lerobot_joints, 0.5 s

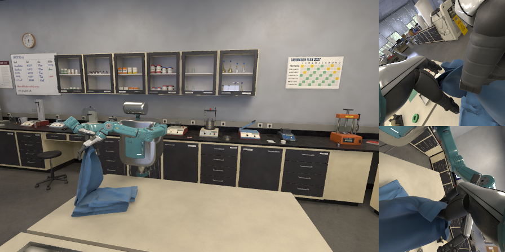R joints 95 26 -65 64 122 -79 -84, 557 -61 415, 30 37 -88, -47 86 20, 1, tips 15 36 125, 22 52 126, 5 53 127. L joints 97 8 -71 61 70 -68 30, 628 -26 376, 0 -16 -99, -91 42 -7, 96, tips 15 12 123, 21 -106 124, 4 -106 126. Torso joints 357. Base. Camera 1535 862 778, -96 -23 -18, -24 97 1
{"right_j1.pos": 95.4, "right_j2.pos": 25.8, "right_j3.pos": -64.7, "right_j4.pos": 64.5, "right_j5.pos": 122.2, "right_j6.pos": -79.3, "right_j7.pos": -83.6, "right_grip.pos": 1, "right_thumb_x.pos": 14.6, "right_thumb_y.pos": 36.4, "right_thumb_z.pos": 125.2, "right_index_x.pos": 21.9, "right_index_y.pos": 51.5, "right_index_z.pos": 125.9, "right_middle_x.pos": 5.0, "right_middle_y.pos": 52.7, "right_middle_z.pos": 126.6, "left_j1.pos": 97.2, "left_j2.pos": 7.9, "left_j3.pos": -70.6, "left_j4.pos": 61.0, "left_j5.pos": 69.6, "left_j6.pos": -68.4, "left_j7.pos": 30.3, "left_grip.pos": 100, "left_thumb_x.pos": 14.9, "left_thumb_y.pos": 11.8, "left_thumb_z.pos": 123.1, "left_index_x.pos": 21.2, "left_index_y.pos": -105.9, "left_index_z.pos": 124.1, "left_middle_x.pos": 3.8, "left_middle_y.pos": -106.3, "left_middle_z.pos": 125.5, "t1.pos": 356.8, "forward.pos": 0.0, "left.pos": 0.0, "turn_left.pos": 0.0}

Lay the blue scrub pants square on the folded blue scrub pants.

{"right_j1.pos": 95.4, "right_j2.pos": 25.8, "right_j3.pos": -64.7, "right_j4.pos": 64.6, "right_j5.pos": 122.2, "right_j6.pos": -79.3, "right_j7.pos": -83.6, "right_grip.pos": 0, "right_thumb_x.pos": 19.2, "right_thumb_y.pos": 69.4, "right_thumb_z.pos": 110.8, "right_index_x.pos": 18.7, "right_index_y.pos": 30.7, "right_index_z.pos": 115.7, "right_middle_x.pos": 5.0, "right_middle_y.pos": 40.5, "right_middle_z.pos": 119.9, "left_j1.pos": 98.6, "left_j2.pos": 2.2, "left_j3.pos": -69.3, "left_j4.pos": 50.5, "left_j5.pos": 74.8, "left_j6.pos": -68.9, "left_j7.pos": 9.0, "left_grip.pos": 100, "left_thumb_x.pos": 14.9, "left_thumb_y.pos": 12.0, "left_thumb_z.pos": 123.5, "left_index_x.pos": 21.1, "left_index_y.pos": -106.1, "left_index_z.pos": 124.5, "left_middle_x.pos": 3.9, "left_middle_y.pos": -105.8, "left_middle_z.pos": 125.5, "t1.pos": 356.8, "forward.pos": 0.0, "left.pos": 0.1, "turn_left.pos": 0.0}
